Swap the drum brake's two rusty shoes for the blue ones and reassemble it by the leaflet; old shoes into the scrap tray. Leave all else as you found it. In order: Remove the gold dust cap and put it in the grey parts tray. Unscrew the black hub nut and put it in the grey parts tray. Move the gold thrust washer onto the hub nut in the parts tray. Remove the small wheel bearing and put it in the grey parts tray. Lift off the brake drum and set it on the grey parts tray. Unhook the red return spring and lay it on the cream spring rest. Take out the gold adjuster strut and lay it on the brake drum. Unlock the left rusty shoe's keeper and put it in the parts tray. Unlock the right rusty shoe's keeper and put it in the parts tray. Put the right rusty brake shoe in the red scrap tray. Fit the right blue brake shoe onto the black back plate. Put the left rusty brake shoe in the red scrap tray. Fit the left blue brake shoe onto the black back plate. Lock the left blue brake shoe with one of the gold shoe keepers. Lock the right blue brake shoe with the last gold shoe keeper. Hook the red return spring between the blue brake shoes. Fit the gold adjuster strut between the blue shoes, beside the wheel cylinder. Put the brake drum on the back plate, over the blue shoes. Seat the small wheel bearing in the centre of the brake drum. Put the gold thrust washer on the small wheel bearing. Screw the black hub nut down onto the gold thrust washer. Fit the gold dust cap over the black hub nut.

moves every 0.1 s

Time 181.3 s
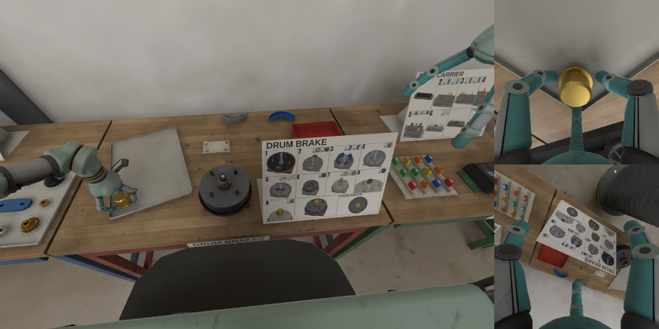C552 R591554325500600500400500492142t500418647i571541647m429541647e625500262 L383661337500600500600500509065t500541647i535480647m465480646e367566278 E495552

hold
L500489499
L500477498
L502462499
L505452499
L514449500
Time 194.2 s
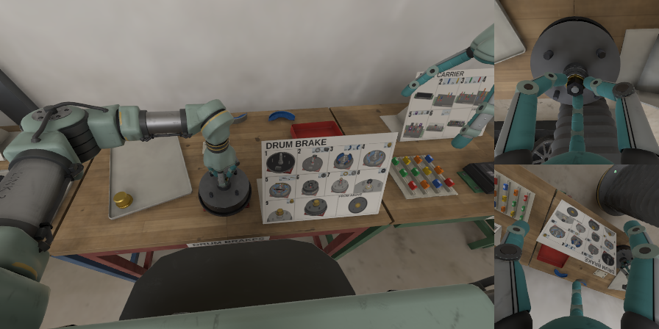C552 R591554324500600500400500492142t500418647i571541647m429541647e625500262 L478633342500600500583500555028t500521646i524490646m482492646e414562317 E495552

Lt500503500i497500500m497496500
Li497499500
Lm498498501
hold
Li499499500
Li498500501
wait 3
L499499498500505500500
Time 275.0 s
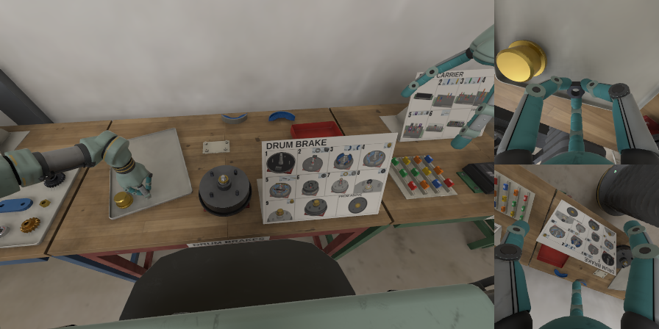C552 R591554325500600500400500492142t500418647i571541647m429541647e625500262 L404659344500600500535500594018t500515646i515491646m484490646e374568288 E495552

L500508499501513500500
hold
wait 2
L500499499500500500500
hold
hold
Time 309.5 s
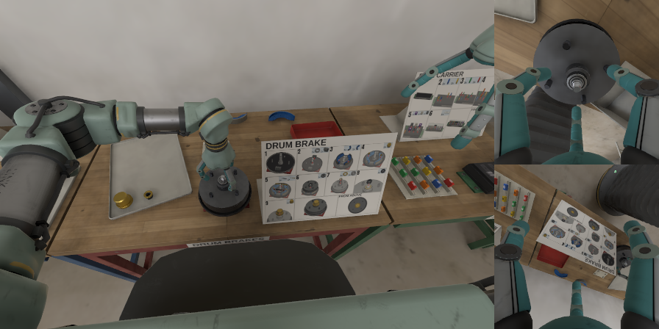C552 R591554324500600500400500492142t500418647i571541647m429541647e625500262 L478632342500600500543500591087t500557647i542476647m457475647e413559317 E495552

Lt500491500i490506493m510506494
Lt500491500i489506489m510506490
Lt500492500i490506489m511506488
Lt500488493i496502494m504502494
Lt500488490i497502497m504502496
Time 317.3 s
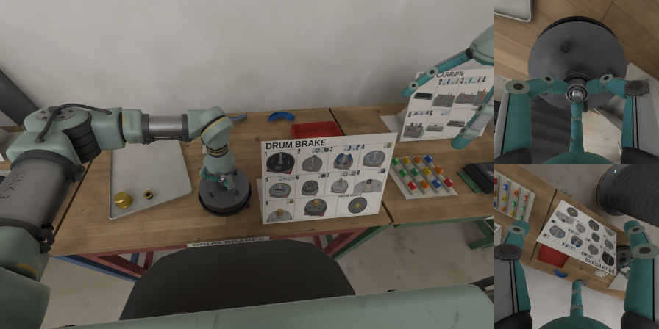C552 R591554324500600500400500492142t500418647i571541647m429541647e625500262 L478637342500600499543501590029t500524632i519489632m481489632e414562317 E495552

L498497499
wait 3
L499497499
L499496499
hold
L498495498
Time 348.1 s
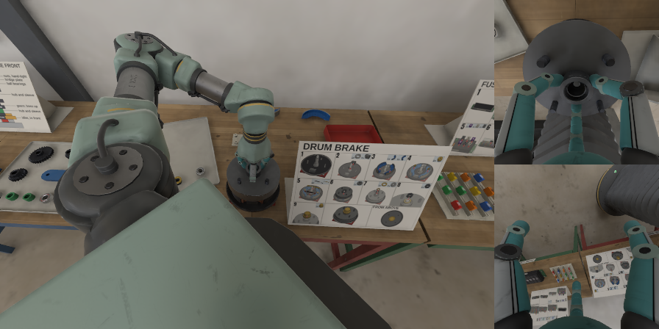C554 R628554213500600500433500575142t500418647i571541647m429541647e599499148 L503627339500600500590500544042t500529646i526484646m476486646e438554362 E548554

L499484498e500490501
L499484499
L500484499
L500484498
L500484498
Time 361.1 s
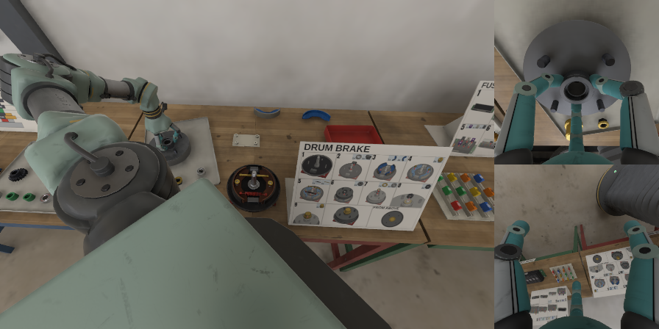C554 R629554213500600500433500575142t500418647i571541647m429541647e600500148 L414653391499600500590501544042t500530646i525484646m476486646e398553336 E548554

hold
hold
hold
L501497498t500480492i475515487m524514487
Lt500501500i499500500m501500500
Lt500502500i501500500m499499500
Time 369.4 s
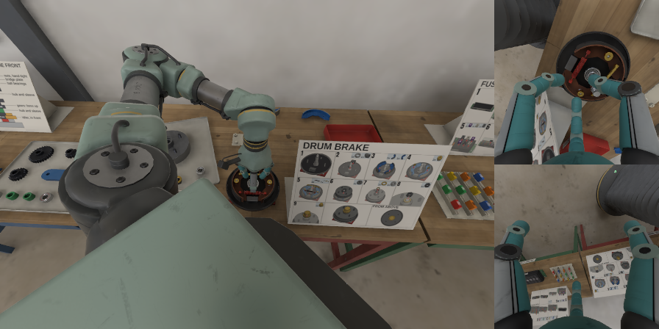C554 R628553214500600500433500575142t500418647i571541647m429541647e599499149 L503627331500600494417503556042t500529647i525485647m475486647e439560363 E548554

L497524502489500501500t500489496i486508494m514508494
L498524501490500501500t500500501i499500500m499500500
L498519500493500500500t500503501m496498502
L498514500496500500500m493496503
L499509500
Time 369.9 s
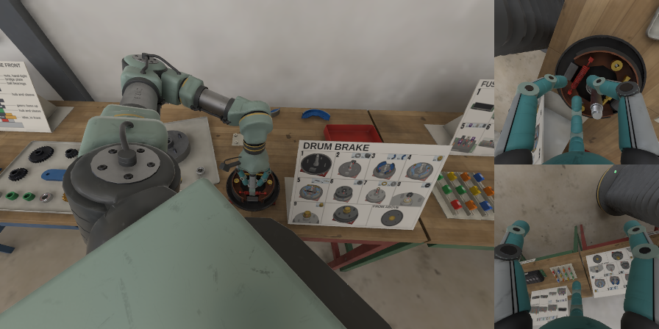C554 R628553214500600500433500575142t500418647i571541647m429541647e599499149 L502638331499598479417511555035t500526646i522487646m478487646e436564361 E548554

L499509500
L499509500
L499508500i501500500
L499505500
hold
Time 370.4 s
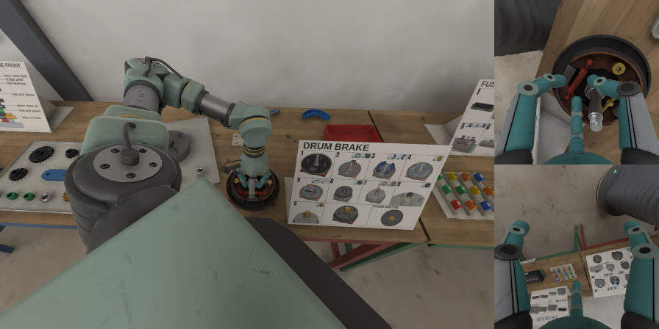C554 R628553214500600500433500575142t500418647i571541647m429541647e599499149 L502642332499598479417511555037t500527646i523486646m477487647e437566361 E548554

hold
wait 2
L500500499
L500502500
L500504500
L500504501
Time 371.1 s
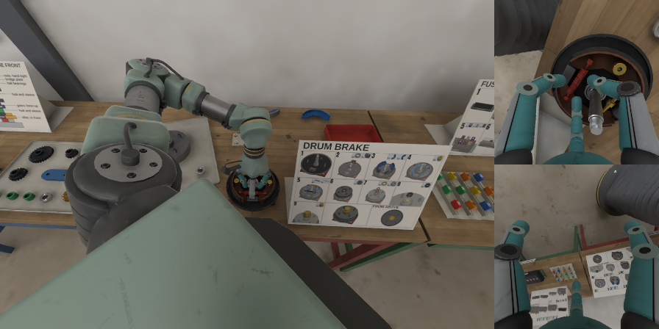C554 R628553214500600500433500575142t500418647i571541647m429541647e599499149 L502643332499598479417511555038t500527646i523486646m477487647e437566361 E548554

L500504500
L500504500501500500500
L500504499
L500504499
L499504499
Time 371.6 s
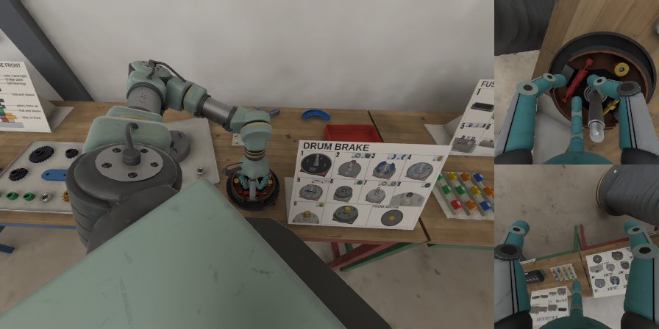C554 R628553214500600500433500575142t500418647i571541647m429541647e599499149 L503645332499598479417510555038t500527646i523486646m477487647e438568361 E548554

L499504499
L499504499
L500504500
hold
hold
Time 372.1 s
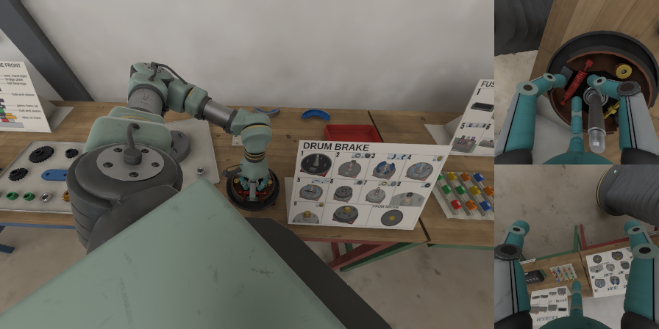C554 R628553214500600500433500575142t500418647i571541647m429541647e599499149 L503648332499598479417510555038t500527646i523486646m477487647e439569361 E548554

hold
L499500498t500496500i497502500m504502500
Li496502500
L499500498t500495500i496502500m504502500
Lt500495500i496502500m504503500
Lt500496500i496502500m504503500
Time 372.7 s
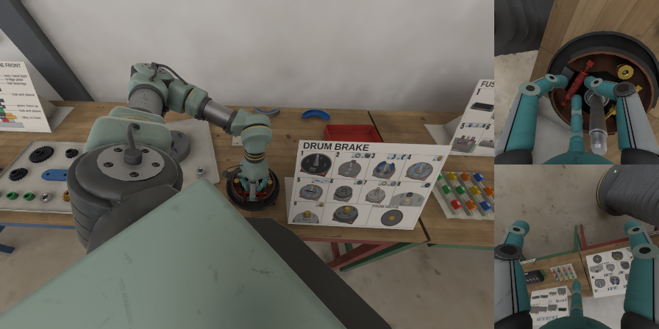C554 R628553214500600500433500575142t500418647i571541647m429541647e599499149 L503648332499598479417510555029t500521646i521488647m481489647e439569361 E548554

Lt500496500i496503500m505503500
Lt500495500i495503500m505502500
Lm505502500
Lt500495500i494503499m505503499
Lt500495500m505503499
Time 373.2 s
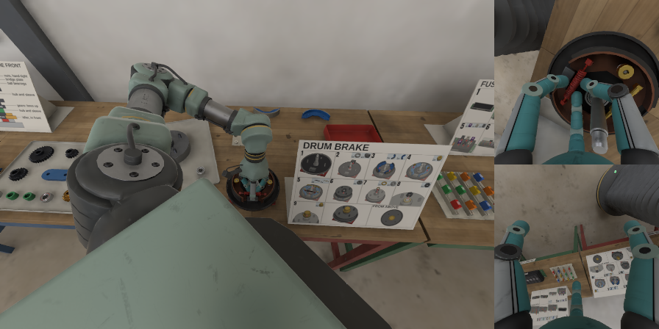C554 R628553214500600500433500575142t500418647i571541647m429541647e599499150 L503648332499598479417511555019t500515647i520489648m487493647e439569361 E548554

Lt500495500i494503499m505503499
Lt500495500i494503499m505502500
Lt500494500m505502500
Lt500494499i494504499m505502500
Lt500494499i494504499m506502499
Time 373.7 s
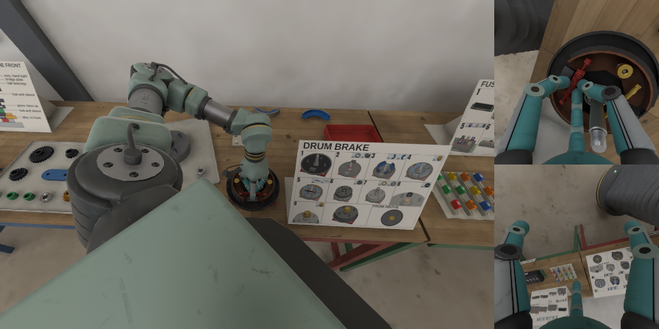C554 R628553214500600500433500575142t500418647i571541647m429541647e599499150 L503647332499598479417511555010t500509648i518490648m492496647e439569361 E548554

Li493504499
Lt500494497i492504496m507503496
Lt500486492i482510490m517509489
L499502499t500479486i474515482m525514480
L499501499t500478485i472516481m527515478
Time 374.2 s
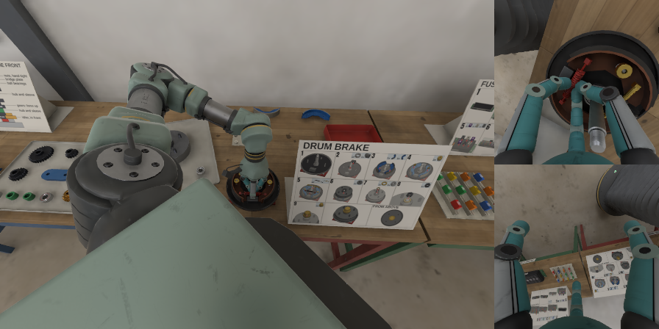C554 R628553214500600500433500575142t500418647i571541647m429541647e599499149 L503648332499598479417510555004t500506646i515491646m495497646e439569361 E548554

L499499499t500479486
hold
hold
Lt500482489i477514485m523513482
Lt500486491i481511489m519511486
hold
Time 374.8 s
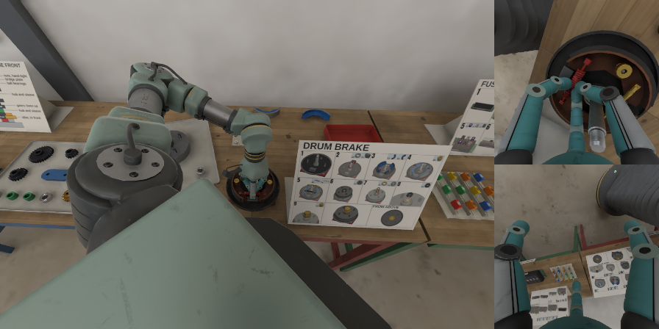C554 R628553214500600500433500575142t500418647i571541647m429541647e599499149 L503648332499598480417510555003t500506646i515491646m495497646e439569361 E548554

Lt500484491i480512488m520511485
Lt500485491i481511488m519510486
hold
Lt500483490i478513487m521512484
Lt500485491i481511488m519510486
Lt500484490i480512487m520511485
Lt500482489i477513486m522512483
Lt500480487i475515483m525514480
Lt500482489i477513486m522512483
Lt500480487i475514483m525514480
Lt500479487i474515482m526514479
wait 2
L499498499
L500497499
L500496499t500482489i477514485m523513482
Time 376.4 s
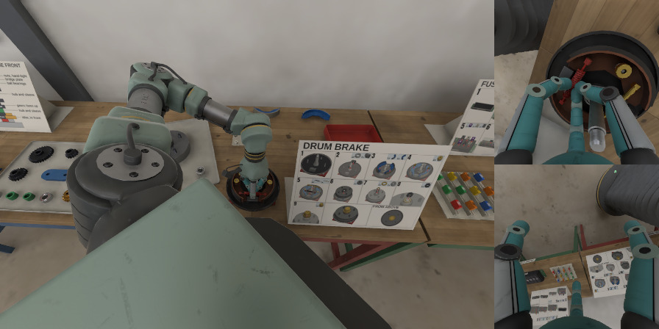C554 R628553214500600500433500575142t500418647i571541647m429541647e599499149 L503647332499598480417510555003t500506646i514491646m495497646e438568361 E548554

L500496499t500486492i481511489m519511487
hold
L499497499t500485491
Lm519511486
hold
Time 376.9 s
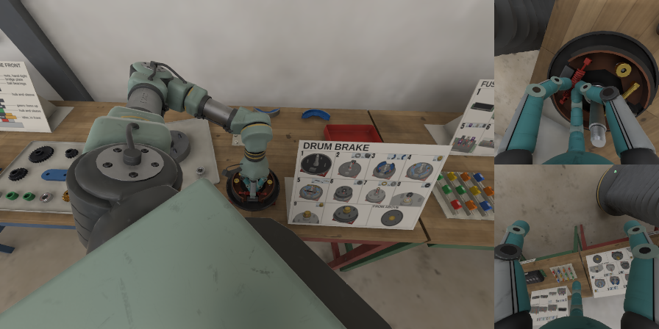C554 R628553214500600500433500575142t500418647i571541647m429541647e599499149 L503646332499598480417510555003t500506646i514491646m494497647e438568361 E548554

hold
hold
L499497499
L499496499
L499494499
L499493499
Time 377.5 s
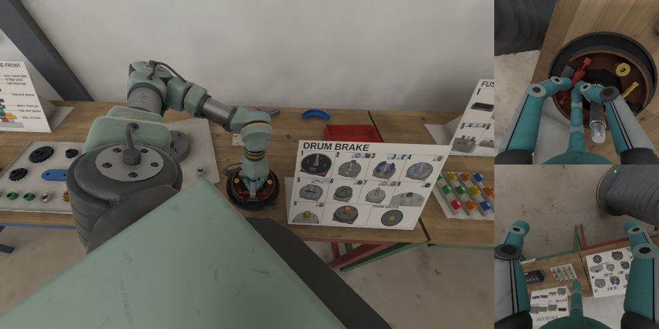C554 R628553214500600500433500575142t500418647i571541647m429541647e599499149 L503645331499598480417510555003t500506646i514491646m495497647e438568361 E548554

L499493499
L499493499e502495502
L499493499
L499493499
hold
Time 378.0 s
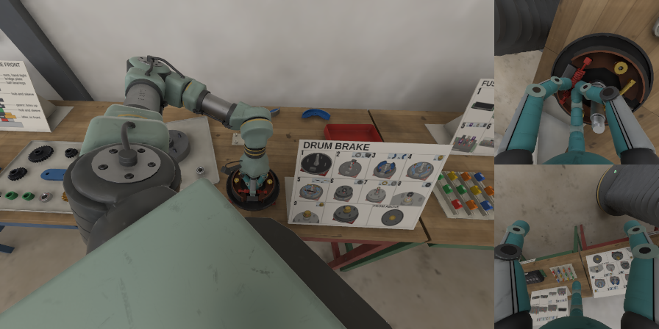C554 R628553214500600500433500575142t500418647i571541647m429541647e599499149 L503642331499598480417510555003t500506646i514491646m495497647e438565361 E548554

hold
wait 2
L500495500
L500491500
L500486500
L499484500
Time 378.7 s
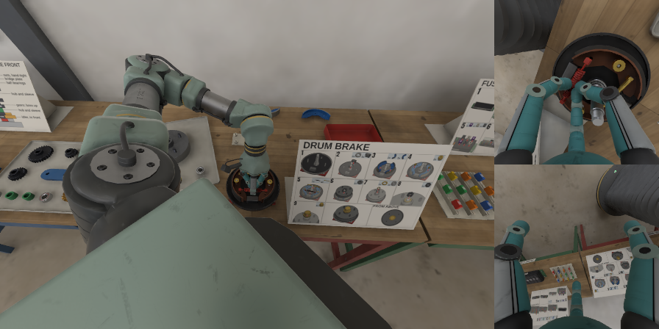C554 R628553214500600500433500575142t500418647i571541647m429541647e599498149 L503640331499598480417510555003t500506646i514491646m495497647e438564362 E548554

L499482500
L498482499
L498481499
L499481499
L499481500
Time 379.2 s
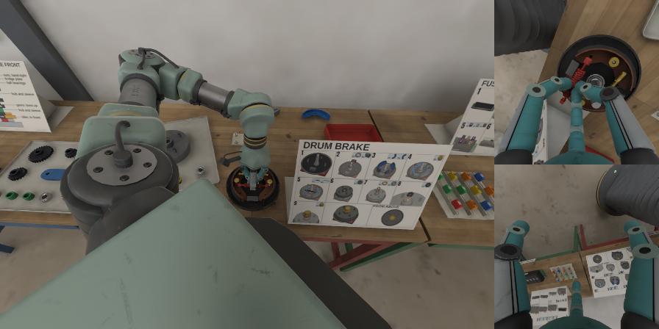C554 R628553214500600500433500575142t500418647i571541647m429541647e599499149 L502632332499598480417510555003t500506646i514491646m495497647e436561362 E548554

L500481500
L499482500
L500482500
L499482503500501500500
L500482505500504500500
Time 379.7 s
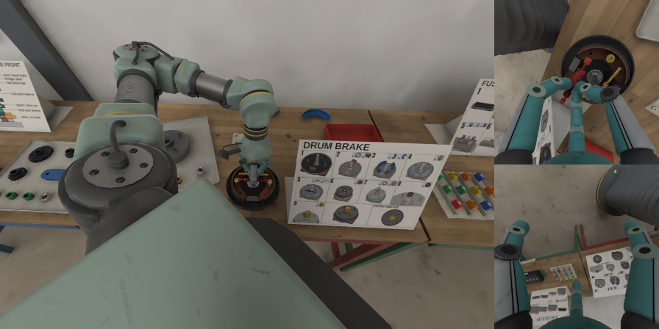C554 R628553214500600500433500575142t500418647i571541647m429541647e599499149 L503624332499598480417510555003t500506646i514491646m495497647e436558362 E548554

L499483508499509500500
L499485510499515500500
L498489512499519500500
L497492514499520501500
L497495516499520501500
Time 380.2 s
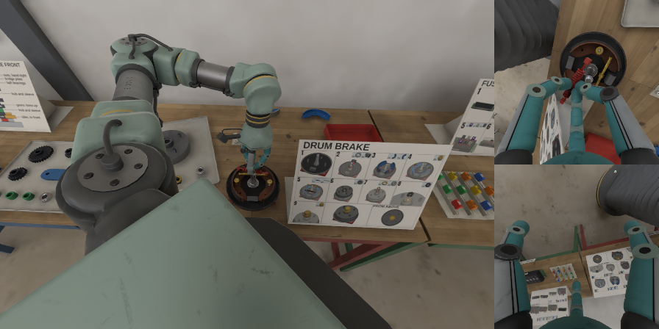C554 R628553214500600500433500575142t500418647i571541647m429541647e599499149 L502619336495598479429511569003t500506646i514491646m495497647e437555362 E548554

L497497517499520501500
L497499517499520500500
L496500517499520500500
L497500518499520501500e508492503
L497500518499520501500
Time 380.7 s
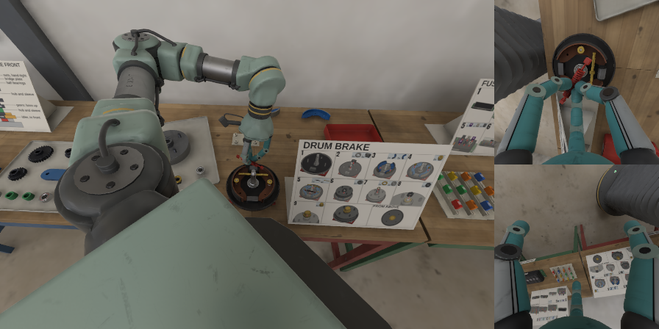C554 R628553214500600500433500575142t500418647i571541647m429541647e599499149 L501619345487597480456512589003t500506646i514491646m495497647e439553363 E548554

L498500517499521501500
L498500517499521501500
L498500517499520501500
L498499517500520501500
L498500517500520501500
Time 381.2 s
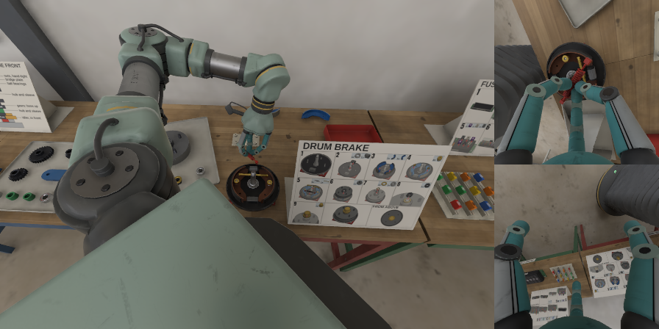C554 R628554214500600500433500575142t500418647i571541647m429541647e599499149 L500620353480596483485514598003t500506646i514491646m494497647e442551364 E548554

L498499516500520501500
L498500516500520501500
L498500515500520501500
L497501515499520502500
L497501516500521502500
